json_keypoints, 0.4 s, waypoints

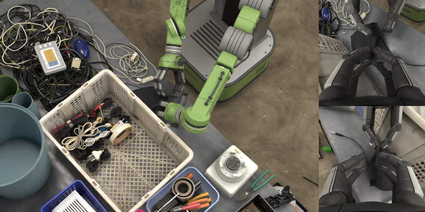R 556 208 42, 66 59 -47, 75 -50 43, 30, tips 18 -23 146, 18 23 147, -18 23 146, -18 -23 147. L 616 253 54, -1 -63 -78, -59 63 -50, 0, tips 18 8 148, 18 -7 148, -18 -5 149, -18 5 149. Camera 1145 805 1795, -28 -30 -91, -75 66 1
{"right": {"points": [477.3, 137.1, 98.3, 537.9, 220.2, 31.6, 575.1, 195.4, 52.8], "thumb": [18.3, -22.7, 146.3], "index": [18.4, 22.8, 146.7], "middle": [-18.4, 22.9, 146.4], "ring": [-18.4, -22.9, 146.7]}, "left": {"points": [617.3, 328.6, 147.3, 609.7, 259.3, 49.1, 621.6, 246.7, 59.1], "thumb": [18.1, 8.0, 148.3], "index": [18.4, -7.2, 148.2], "middle": [-18.4, -5.3, 148.7], "ring": [-18.4, 5.4, 148.7]}}

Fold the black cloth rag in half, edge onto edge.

{"right": {"points": [491.4, 138.4, 89.9, 557.0, 224.0, 31.7, 592.4, 196.8, 52.6], "thumb": [18.3, -22.8, 146.3], "index": [18.4, 22.9, 146.6], "middle": [-18.4, 23.0, 146.4], "ring": [-18.4, -23.4, 146.6]}, "left": {"points": [617.4, 328.4, 146.3, 609.9, 259.1, 48.0, 622.2, 246.4, 58.2], "thumb": [18.0, -4.7, 142.5], "index": [18.4, 9.1, 140.5], "middle": [-18.4, 10.9, 140.7], "ring": [-18.4, -10.9, 140.7]}}
